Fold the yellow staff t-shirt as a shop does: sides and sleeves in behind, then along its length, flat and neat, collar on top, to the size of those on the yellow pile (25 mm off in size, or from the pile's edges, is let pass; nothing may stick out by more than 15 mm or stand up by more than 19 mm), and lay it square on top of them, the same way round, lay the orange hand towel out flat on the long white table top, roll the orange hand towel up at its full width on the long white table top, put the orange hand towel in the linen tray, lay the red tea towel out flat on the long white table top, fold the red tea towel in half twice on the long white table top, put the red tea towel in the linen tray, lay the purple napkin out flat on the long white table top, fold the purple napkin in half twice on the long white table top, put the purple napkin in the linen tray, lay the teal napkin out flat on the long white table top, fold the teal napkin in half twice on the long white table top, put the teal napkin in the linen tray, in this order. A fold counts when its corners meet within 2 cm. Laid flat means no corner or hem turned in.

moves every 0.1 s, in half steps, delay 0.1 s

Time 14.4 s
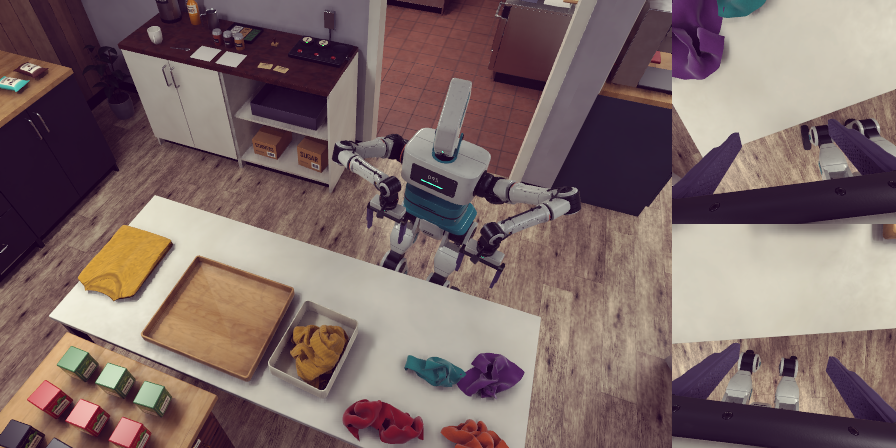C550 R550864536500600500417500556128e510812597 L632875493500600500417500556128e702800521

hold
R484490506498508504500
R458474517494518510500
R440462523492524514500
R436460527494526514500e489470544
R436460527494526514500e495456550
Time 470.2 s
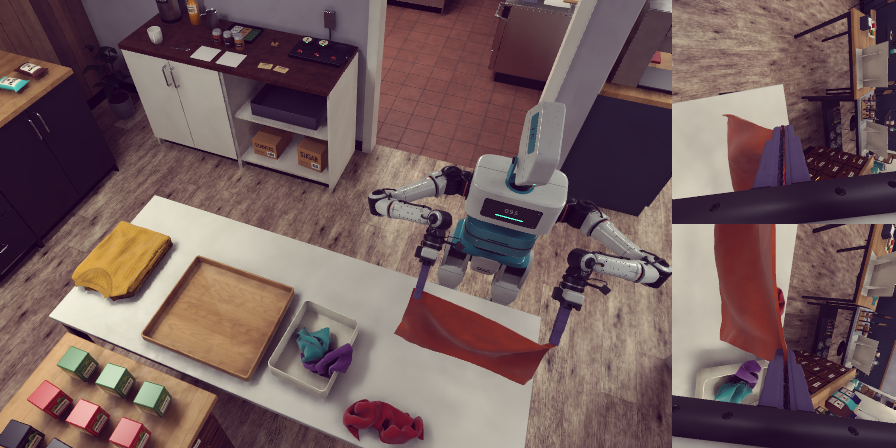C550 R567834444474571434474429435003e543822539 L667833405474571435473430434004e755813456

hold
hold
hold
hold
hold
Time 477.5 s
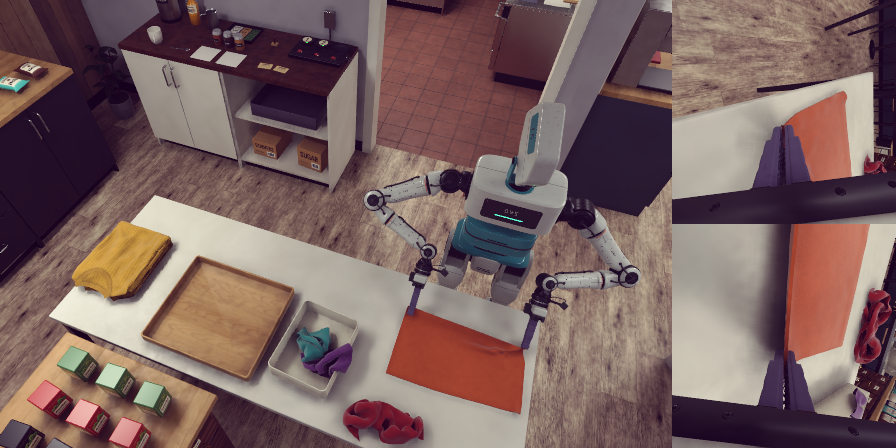C550 R577926480474571434474429435003e542855573 L684924444474571435473430434004e777874495

L516502522e516500528
R500500504 L516500522e516498526
R500502504 L518502522e516496524
R500502504500500500515 L516502520500500500514e516496522
R500500502500500500505 L510500512500500500504e510498514
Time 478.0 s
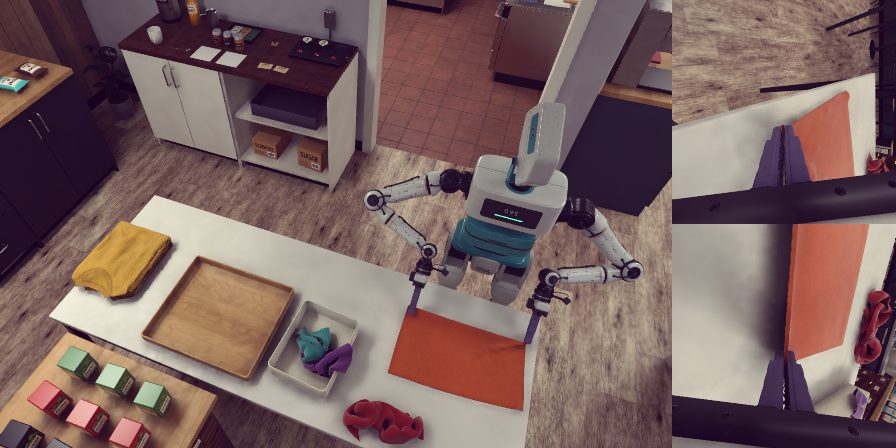C550 R577926481474571434474429435003e542855573 L688925450474571435473430434004e781873501

R498500500500500502509 L504500502500498500508
hold
R500500500500500500500
R502500500
hold
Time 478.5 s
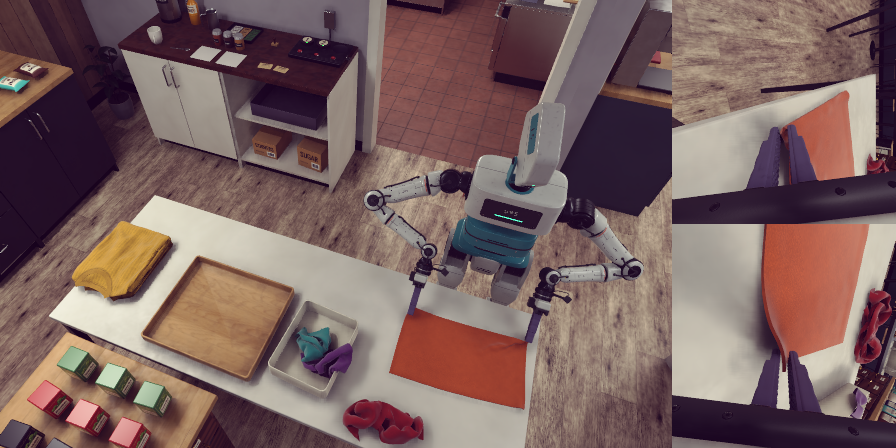C550 R577926481474570434474429435012e542855573 L689925451474571435474430434012e781873502

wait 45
R500500500500500500506 L500500502500500500506
hold
L500500500
hold
hold
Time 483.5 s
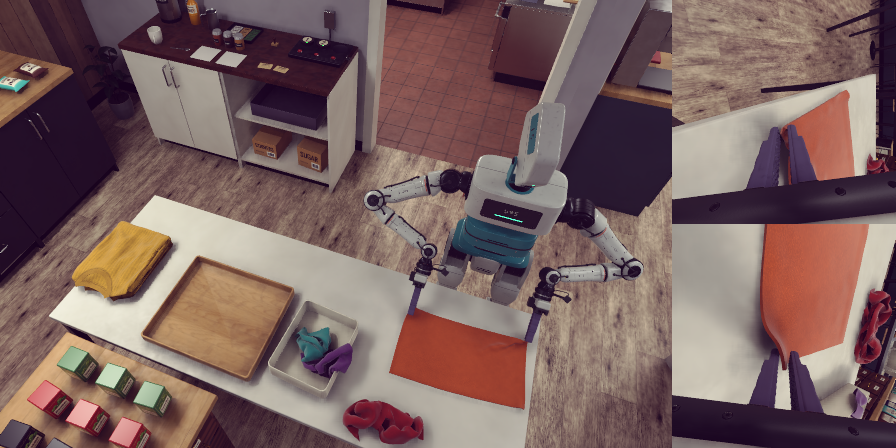C550 R577926481474570434474429435018e542855573 L689925451474571435474430434012e781873502

hold
hold
hold
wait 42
R500500502 L502500502
R506498516498500502500 L508498512e508498514
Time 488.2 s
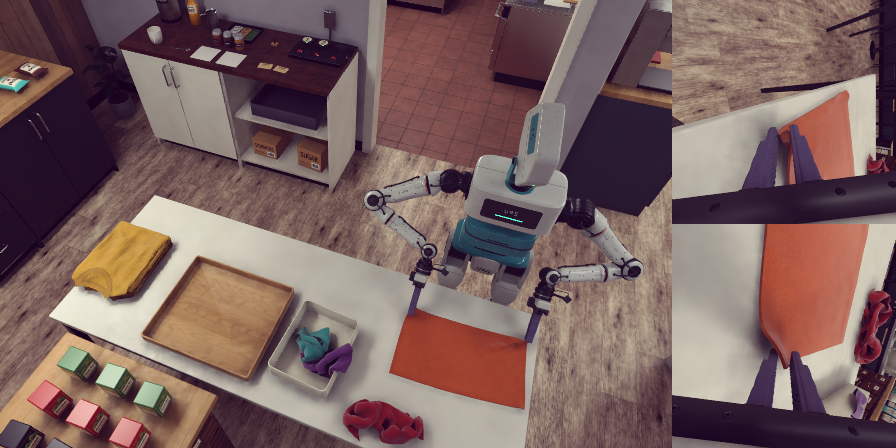C550 R577926481474570434474429435018e542855573 L689925451474571435474430434018e782873502

R512498530494500502500 L512496524e514498530
R515498536492500502500 L516496530e517498538
R513498536492500502500 L516496528e517498540
R513498534494500502500 L516496528e515498540
R513496532496500502511 L512494526500502498511e513496534
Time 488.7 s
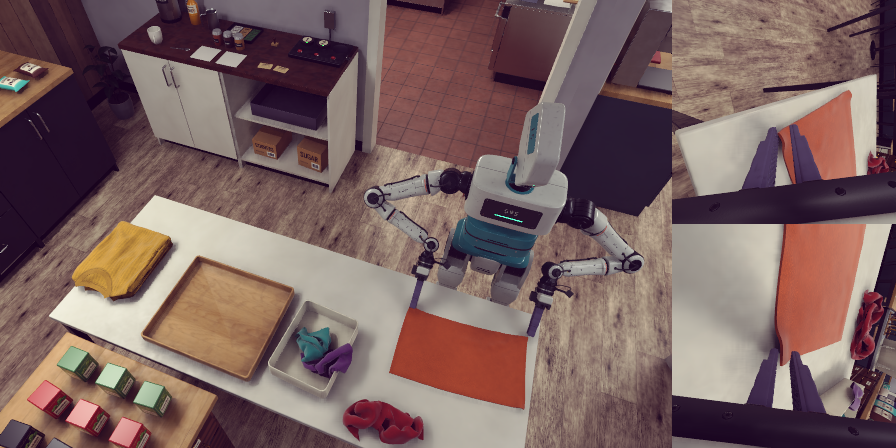C550 R581926490473566430476425439018e543855579 L693924458474571435474430434018e786872511

R510480514502500500500 L500486514502508492500e500502508
R504468498510500498500 L494488502502510490500e494506490
R502478492510500498500
R502492498504500498500
hold
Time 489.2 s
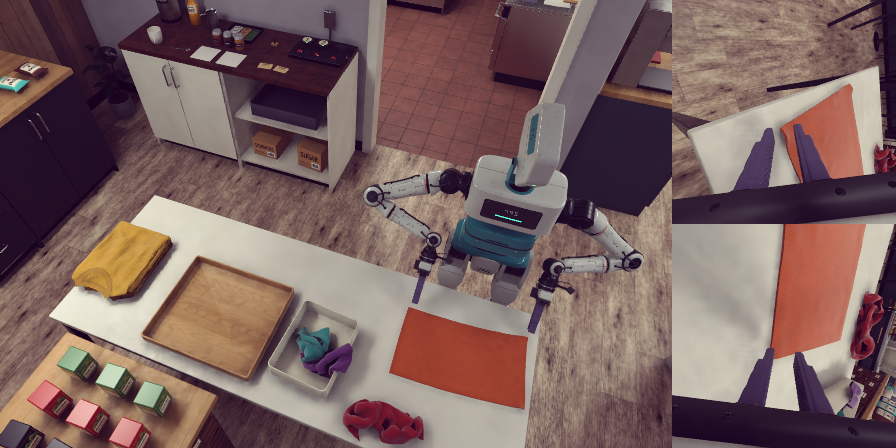C550 R582921491474569433475428435029e542853579 L693922460474573437467432435029e786873512

hold
hold
hold
R500494486506500498530 L488492486506508492530
R499486470512500496525 L476484474512516484524
R499482464516500494500 L471482468514520482500
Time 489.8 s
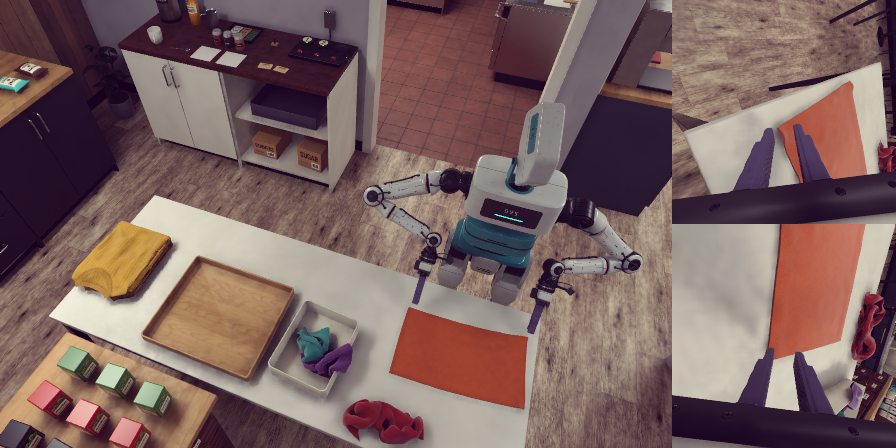C550 R582919488475572436473431433029e541853576 L690920457475577441459437434041e782875507

R499482466516500494519 L474484470514520480507
R499480468516500494500 L474482472514520480500
R499482468516500494495 L472480472514520482495
R499482468516500494500 L474480470514520482500
R501482468514500494495 L474480470512520482495
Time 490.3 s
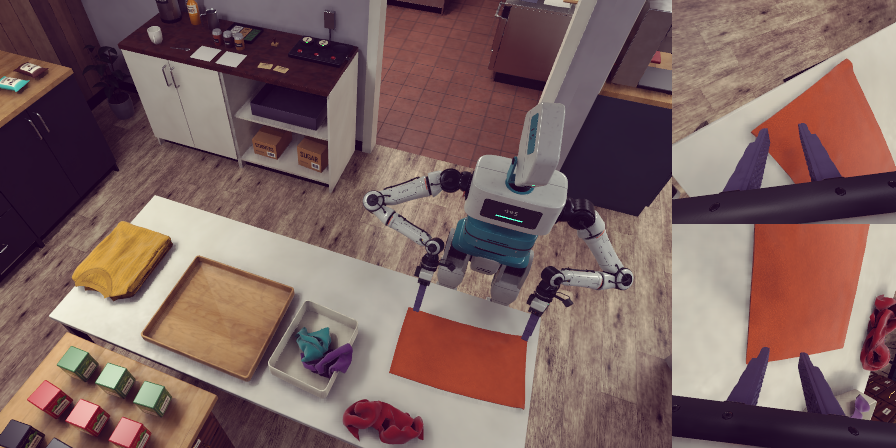C550 R582914479479583448470444423043e541852565 L683915449481588456436455437043e768879490

R501480468514500494500 L474480470512520482500
R499482470514500496503 L474482472512522482503
R502490474512498496500e503490464 L480488480508526486500e467482459
R504500480508498496507 L484496490502532490507e494480476
R504502484506500498500 L488502494500534494500e506484486
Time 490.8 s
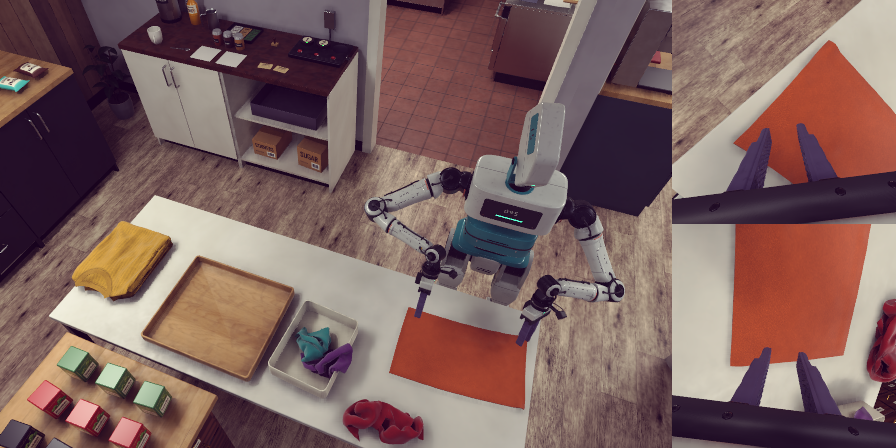C550 R582911472484589458468455417039e542850555 L676912443485593467417470452043e757876478

R504504486506500498509 L488504496500534494505
R502504484506498498500 L488502494498534494500
R502504484506498498504 L488502494498534494504
R502504484506500498500 L490502496500534494500
R504504484506500498503 L490502496500534494503
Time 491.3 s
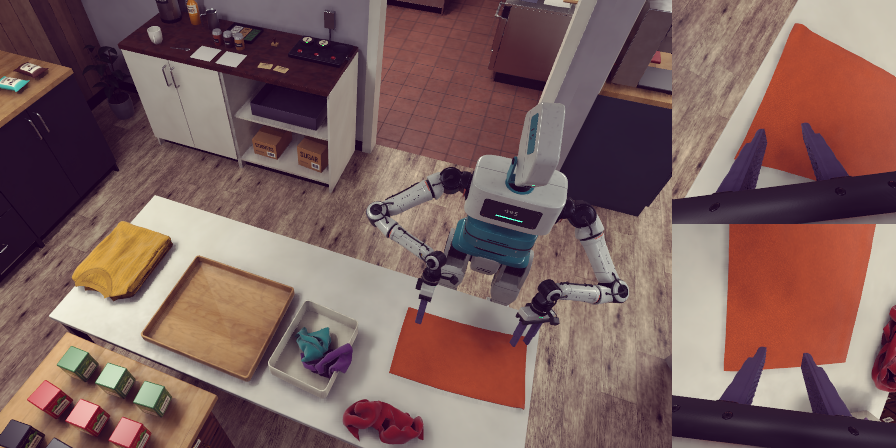C550 R583912467486592463468461414052e544851549 L673912442481594472405476482052e757873475

R502504486506498498500 L488502494500534494500
R502504484506498498503 L488502496500534494503
R504502484506500498500 L488502496500534494500
R504502484506498498504 L488502494500532494504
R504504484506498498500 L488502494500532494500
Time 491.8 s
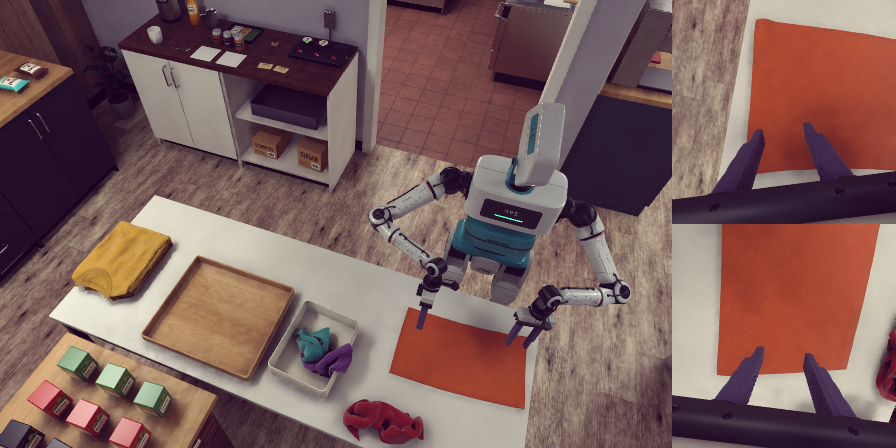C550 R584913463489594469468467411062e546851543 L670913441479595479403481514062e756870471

R504504484506500498503 L490502496498534492503
R504502484506500498500 L490502496498534492500
R504502484504498498504 L490502496500534494503
R502502484506498498500 L490502494500534494500
R502502484506500498503 L490504496500534494504
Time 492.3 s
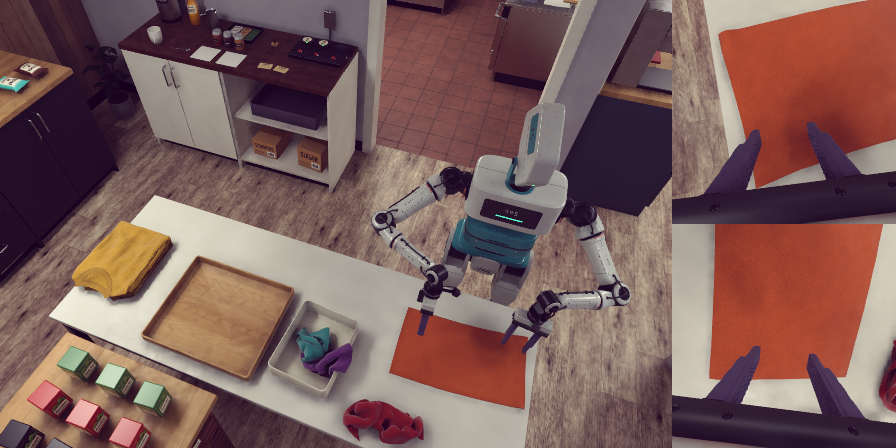C550 R585914459491596474468473409069e549851538 L667914440479597485412488545068e753867468

R504504484506500498500 L488502496500534494500
R504504486506498498503 L490502496500534494503
R502502486506498498500 L490502494500534492500
R504502484506498498504 L490502494500534492504
R504504484506498500500 L490502496498532494500
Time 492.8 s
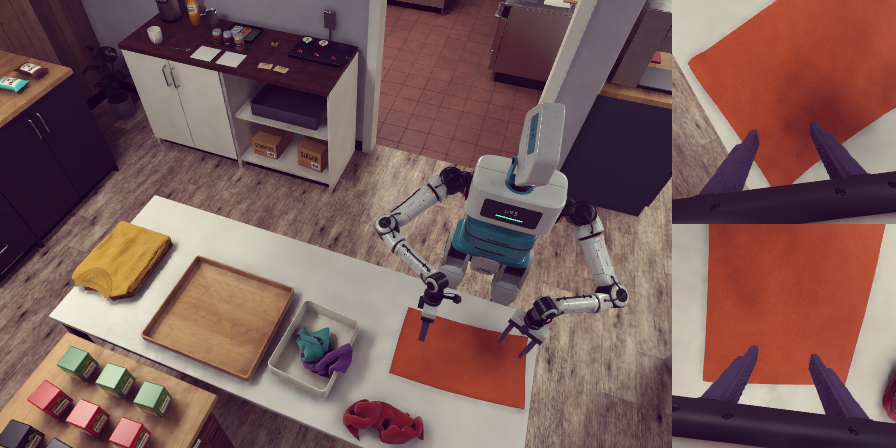C550 R585915454493598480469479407079e552851532 L664914439482598491431493572079e748865464

R504504484506500498503 L492502496498532494503
R502502486506500498500 L490500494500534494500
R502502484504500498503 L490502494500534494503
R504504484506498498500 L492502494500534492500
R504502484506498498504 L492502496500534492504
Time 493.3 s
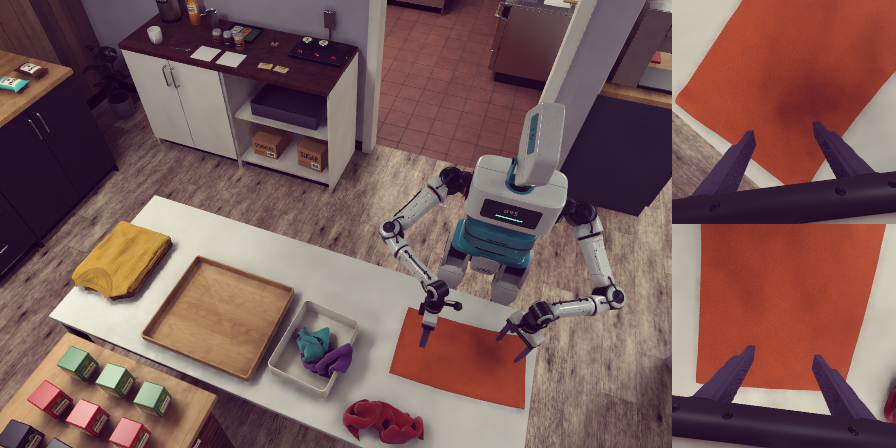C550 R586916450495599486469485406085e556851526 L662915438486599496457498590085e742862461

R502502484506498498500 L490502494498534494500
R502504486506500498503 L490502494498534494503
R504504484506500498500 L492502494500532494500
R502504484506498498503 L492502494500532494503
R502502484506498498500 L492502494500534494500
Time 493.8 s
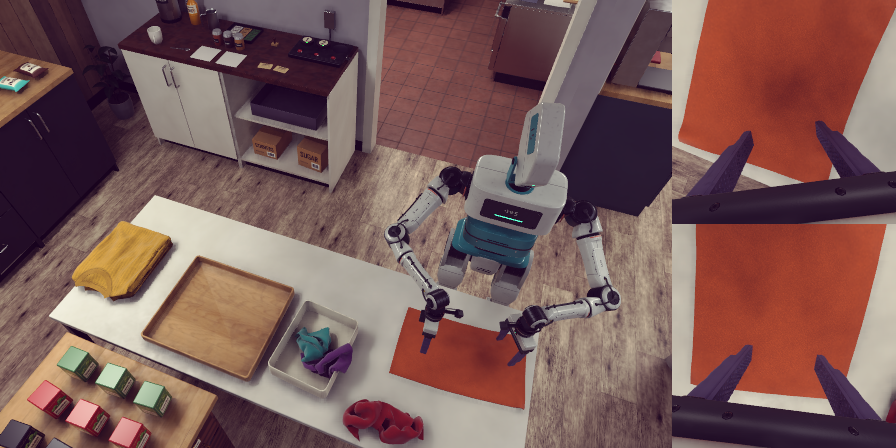C550 R587917446498600492470492405095e561850520 L660916436491600499488500599095e736860459

R502502484504500500504 L492502494498534492504
R504502484504500500500 L490502492498534492500
R504504484506498498503 L492502494500534494503e478482490
R502504484506498498500 L492500494500534494500
R502502484506500498500 L492500494498530494500
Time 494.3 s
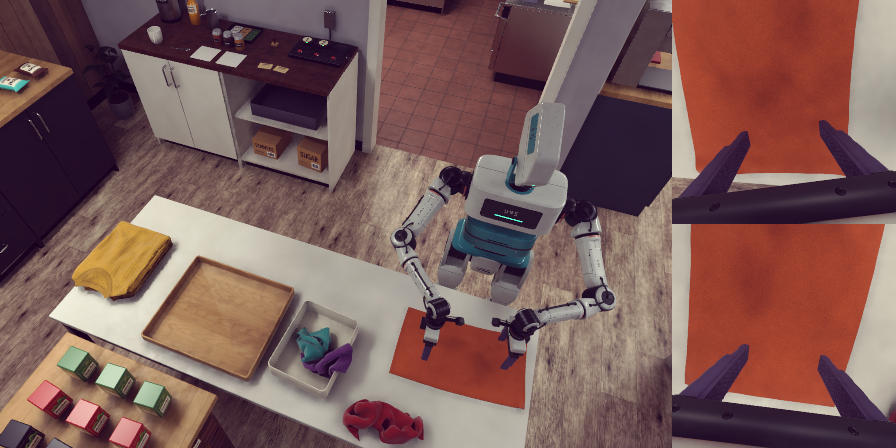C550 R588918442499600498471498404102e567849514 L658916434498600501521500598102e730856456

L494500496498518496500
hold
R500500500 L500500500500500500500
hold
R500504500 L500504500
